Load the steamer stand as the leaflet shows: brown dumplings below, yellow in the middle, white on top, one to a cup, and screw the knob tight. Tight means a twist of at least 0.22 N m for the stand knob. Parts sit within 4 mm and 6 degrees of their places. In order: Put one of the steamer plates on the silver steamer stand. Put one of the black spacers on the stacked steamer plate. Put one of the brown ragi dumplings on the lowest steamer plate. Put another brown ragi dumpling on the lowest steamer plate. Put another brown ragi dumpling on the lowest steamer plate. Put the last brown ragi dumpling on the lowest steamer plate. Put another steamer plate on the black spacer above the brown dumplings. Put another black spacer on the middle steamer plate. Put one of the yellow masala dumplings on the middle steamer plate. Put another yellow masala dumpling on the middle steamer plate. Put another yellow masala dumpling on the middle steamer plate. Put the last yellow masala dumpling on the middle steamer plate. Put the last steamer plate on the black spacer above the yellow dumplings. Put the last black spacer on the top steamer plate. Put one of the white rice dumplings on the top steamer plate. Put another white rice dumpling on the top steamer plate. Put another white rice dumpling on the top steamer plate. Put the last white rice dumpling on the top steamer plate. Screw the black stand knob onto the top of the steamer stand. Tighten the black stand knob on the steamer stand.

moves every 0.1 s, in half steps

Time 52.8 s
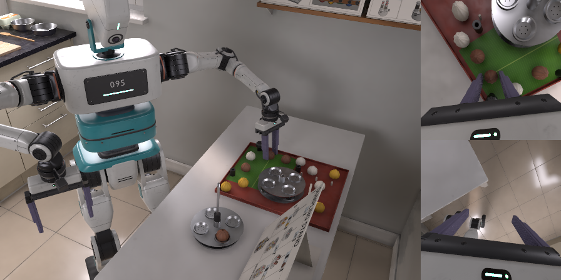C534 R398705448501600500411500455128e325624463 L566739578509599489425500433047e514657644

hold
L500500500500500500497
hold
L500500500500500500497
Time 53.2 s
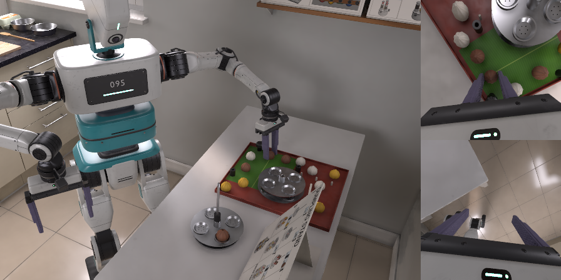C534 R398705448501600500411500455128e325624463 L566739578509599489425500433041e514657644

hold
hold
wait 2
L499488498
L499474498e495504504
